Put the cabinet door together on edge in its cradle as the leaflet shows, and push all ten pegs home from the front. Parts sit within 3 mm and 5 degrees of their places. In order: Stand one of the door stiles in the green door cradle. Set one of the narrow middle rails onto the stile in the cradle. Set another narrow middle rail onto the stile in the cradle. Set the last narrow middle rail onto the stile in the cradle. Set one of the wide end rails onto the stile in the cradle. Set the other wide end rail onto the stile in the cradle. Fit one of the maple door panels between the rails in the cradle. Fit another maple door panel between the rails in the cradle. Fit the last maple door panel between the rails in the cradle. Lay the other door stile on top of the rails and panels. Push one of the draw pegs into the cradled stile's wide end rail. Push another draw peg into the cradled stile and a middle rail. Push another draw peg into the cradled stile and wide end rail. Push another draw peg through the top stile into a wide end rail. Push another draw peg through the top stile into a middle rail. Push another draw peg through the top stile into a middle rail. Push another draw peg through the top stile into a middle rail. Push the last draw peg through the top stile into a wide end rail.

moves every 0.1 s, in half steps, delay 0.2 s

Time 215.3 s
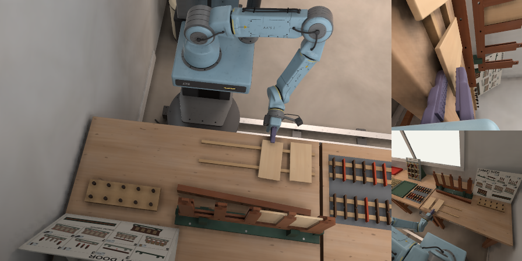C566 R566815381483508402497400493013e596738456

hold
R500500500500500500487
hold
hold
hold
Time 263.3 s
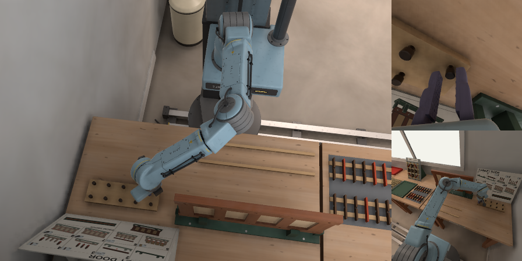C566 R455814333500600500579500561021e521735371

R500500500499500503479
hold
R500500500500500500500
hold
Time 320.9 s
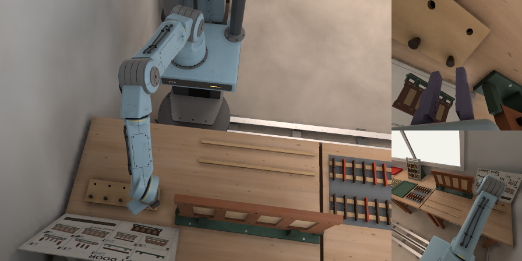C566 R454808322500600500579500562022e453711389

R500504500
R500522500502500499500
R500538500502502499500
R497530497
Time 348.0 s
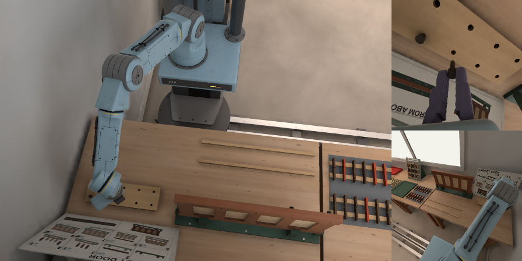C566 R426803325500600500579500561011e441713394

R543486512484490502500
R561478520477486502500
R570476523473486502500
R581472523469484503500
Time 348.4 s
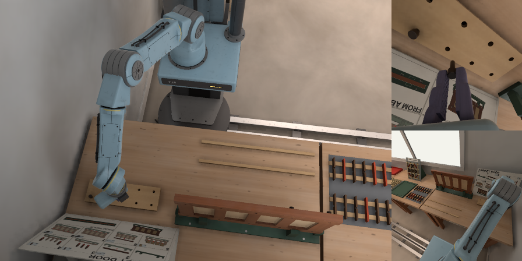C566 R432801326499600492576506565011e443704398

R588470523467482504500
R589470522467482504500
R589468520466482506500
R590466518466482506500
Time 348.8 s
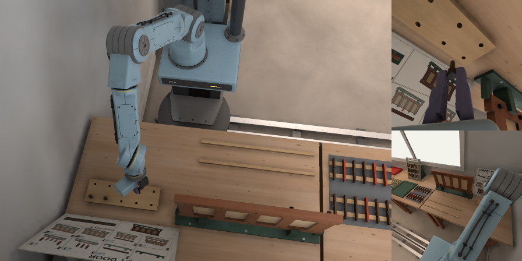C566 R449795332500595469567523570011e452689406

R594466516467482508500
R588468514467484510500e613464516
R590466511466484511500e609472517
R586466506466486513500e601482518
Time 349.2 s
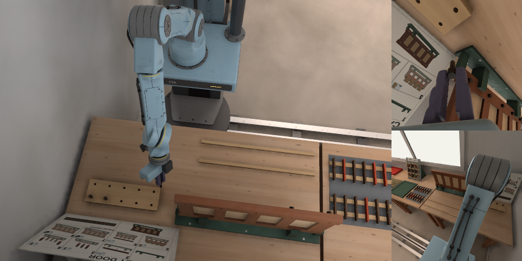C566 R469788336501584446556544570011e474678411

R589466503464486513500
R590466501465488515500
R588464497466490517500
R590464490466490517500
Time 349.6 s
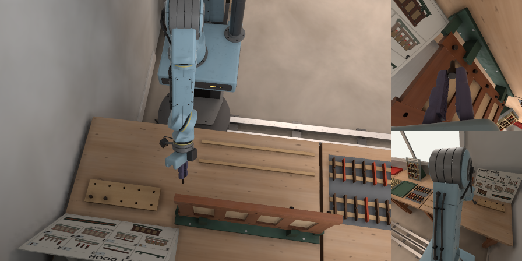C566 R488781338501568426544566561011e495676415

R588466484467492519500
R586464479465496522500
R584464473466500523500
R582466469467500525500
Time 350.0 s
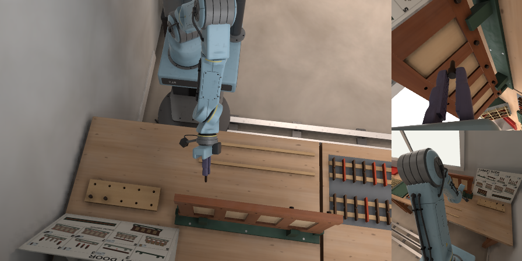C566 R507773336498547412531584545011e514678419

R579468466469502525500e582538508
R579468466468502523500
R579468466468502523500
R573470460470502522500
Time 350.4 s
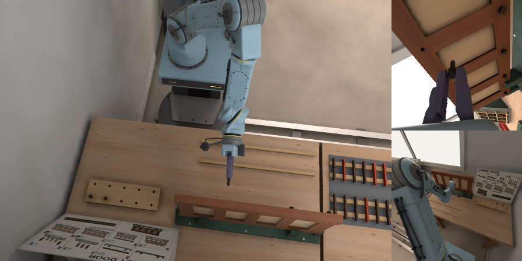C566 R525765330491523403516596522011e532685422

R565474450474502521500
R539484449483500513500
R514494458493500505500
R499498475
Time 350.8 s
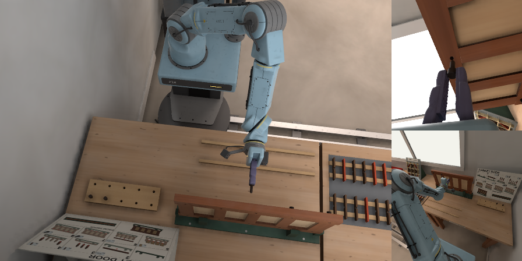C566 R539759321488502401501600502011e544696421

hold
hold
hold
R498502490502500499500
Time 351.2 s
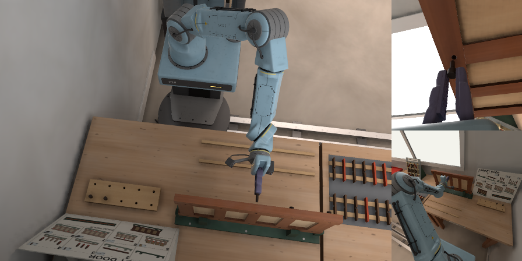C566 R540758317488500401500600500011e544697420

R497504482503502497500
R497504480
R500500483502500499500
R498498484
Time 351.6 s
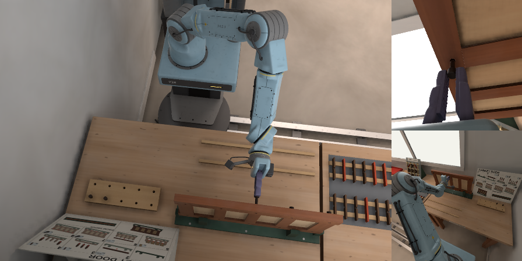C566 R540759314487502401501600501011e543698418

R498500484
R496502484
R496502484
R497502486
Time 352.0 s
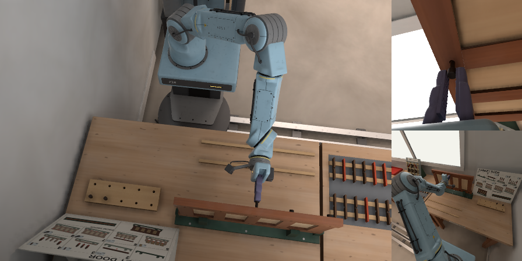C566 R539759310487502401501600501011e542699416

R500504487
R500504494
hold
hold
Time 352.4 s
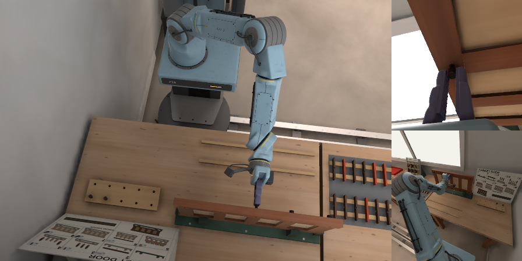C566 R539759308487501401501600501011e542700415

hold
R498502494504500499500
R498502490
R498502490504500499500
R499500492504500500500
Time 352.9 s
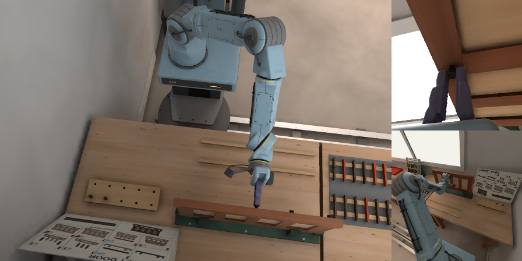C566 R539759307487503401501600503011e541700415

R499500492504500500500
R499500492504500499500
R500500496
hold
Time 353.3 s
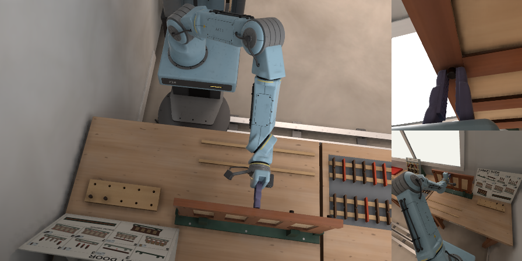C566 R539759306487506401502600506011e541699414

hold
R500500500498500501500
R502502506496500501500
R502502510496500501500
R502502510496500500500
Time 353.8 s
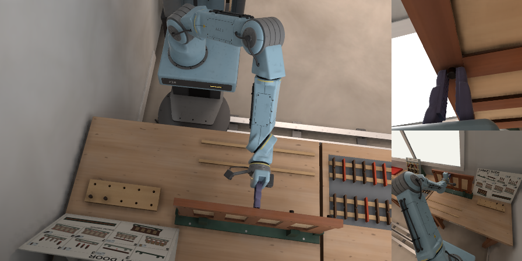C566 R539759306487505401502600504011e541700414

R501502508
R501502504498500501500
R501502502
hold
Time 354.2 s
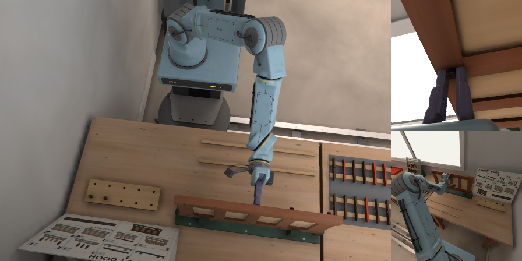C566 R539759308487502401501600502011e542700415

hold
R500502500500500500514
R500502500500500500510
hold
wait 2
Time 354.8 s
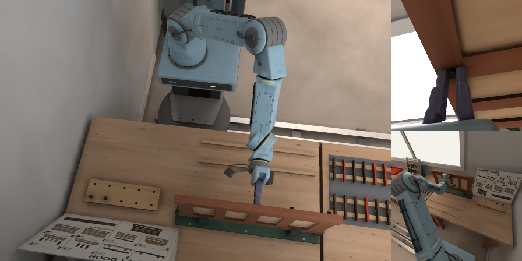C566 R539759308487501401501600501011e542700415

hold
hold
hold
hold
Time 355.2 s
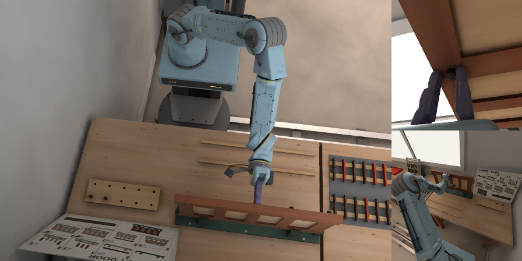C566 R539759308487502401501600502022e542700415

hold
R500502500
R501506502
R502506512
R502502529
R493502550505500496500e493470522
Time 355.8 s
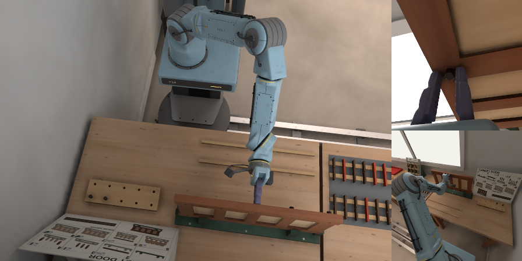C566 R539760309487502401501600502022e543700415

R477508560511502494500e484460525
R445520548519506489500e466458513
R419530530526508484500
R403534519529508481500
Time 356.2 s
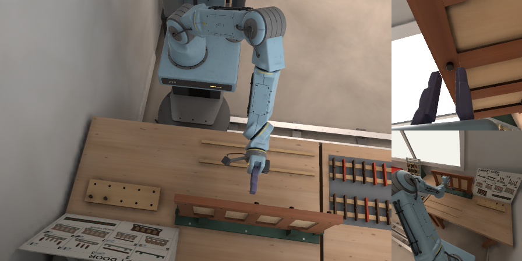C566 R534762320486510402506599509022e539693420

R404534519531508480500
R406536518531510480500
R403536515532510482500
R403536515532510482500
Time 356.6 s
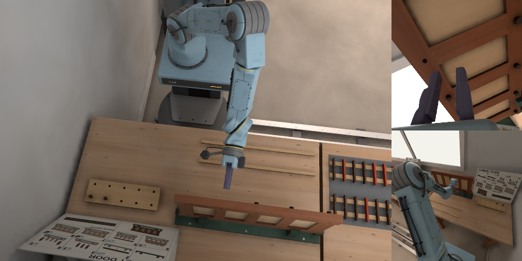C566 R513770324483534407521593530022e525686416

R403534515532510482500
R404534517532510482500
R405532514532510482500
R402532513532512482500
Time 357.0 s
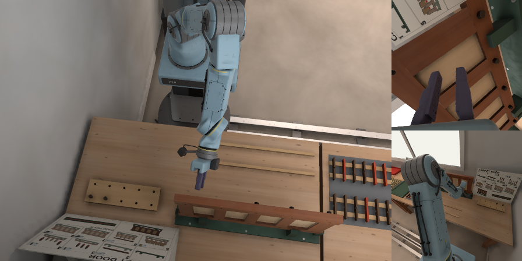C566 R492777327482556419535580548022e508681412

R404534510532512482500
R405534510532512482500
R405532508530512482500
R402532507530512484500
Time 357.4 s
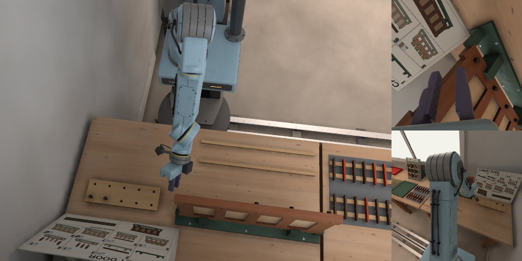C566 R471784329484576437549562561022e489681408

R405532503530514484500
R404532500531514486500
R403532498531514486500e440542471
R405530497531514486500
